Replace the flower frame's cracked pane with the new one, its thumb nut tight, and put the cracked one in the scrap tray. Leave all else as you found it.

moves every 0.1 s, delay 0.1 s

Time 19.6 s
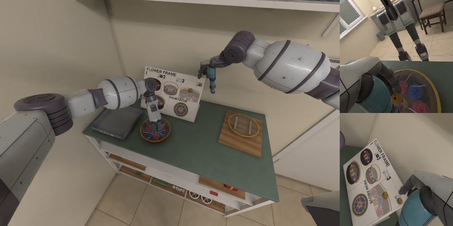C548 R547606401500600500466500594083t521486652i522625654m508554593e645567304 L477667375500600500457500590019t522461652i533422653m509421653e404579319 E491548

Lm499506498
L501499499500496500500t501484495i500506498m499509497
L501499499500479500500
L501499499500461500500t501486496i500505499m500507498e463504481
L499499499500451500500t501489498i499503500m500506499
L499499499501449499500t501487496i499504499m500507498e451502470
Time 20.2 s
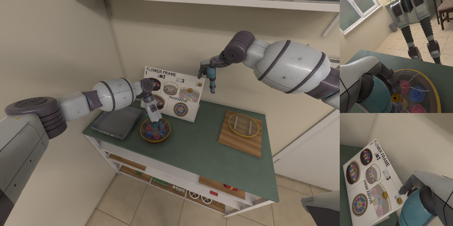C548 R547606401500600500466500594083t521486652i522625654m508554593e645567304 L477667374499600500433499575018t522461652i534423653m509421653e396580315 E491548

L499500499501450498500t501485495i499506498m500509497
L499500499501452498500t501484495e458493472
L500500499501458498500t501483495i499508498m499511496e466483481
L500499500502466498500
L499499500501470499500i499507498
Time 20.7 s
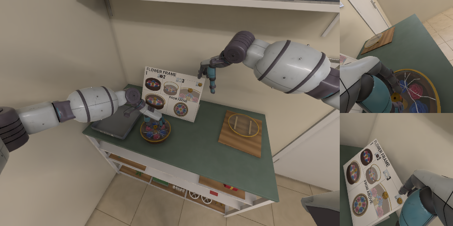C548 R548606402500600500466500594083t521486652i522625654m508554593e645567304 L477667374499600499400499498018t521460652i533423653m509421654e376577303 E491548

L499499500501471499500t502483495
L500500500501472499500e489492492
L501499499501473499500e490511486
L501499499500474500500e491531479
L501500499500472500500e495539478
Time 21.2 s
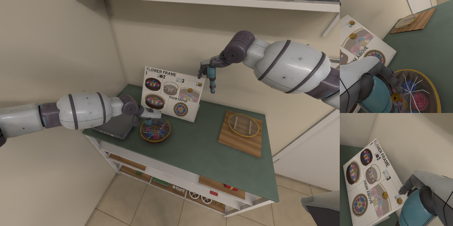C548 R547606402500600500466500594083t521486652i522625654m508554593e645567304 L477667374500600499415499448017t521460652i534424653m508421654e368574298 E491548

L501500499501469500500
L501500499501467500500
L501500499501463501500
L501500500501457501500e518535496
L502500500501452501500
